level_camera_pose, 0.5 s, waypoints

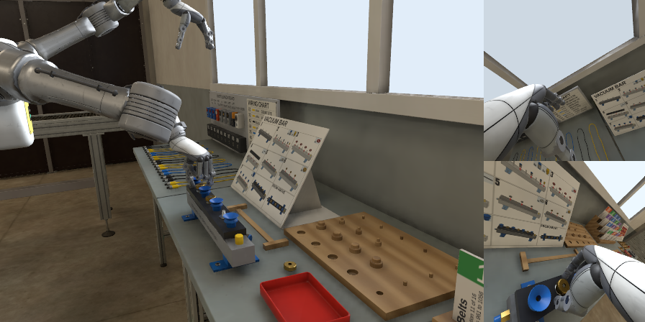R -138 321 1020, 0 100 -1, 88 0 -48, 21, tips 14 25 134, 17 77 136, 7 47 76, -11 43 67. L -159 -91 1338, 0 100 0, -84 0 -54, 104, tips 9 10 133, 25 -112 135, 6 -113 135, -11 -113 131. Camera 415, -1 24 97, 100 5 0
R466580505500600499588500452021t500500500i500500500m500500500r500500500 L460477585500600500416500446104t500500500i500500500m500500500r500500500

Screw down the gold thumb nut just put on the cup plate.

R466580505500600499600500496021i500499500m499500503r500500504 L460477584
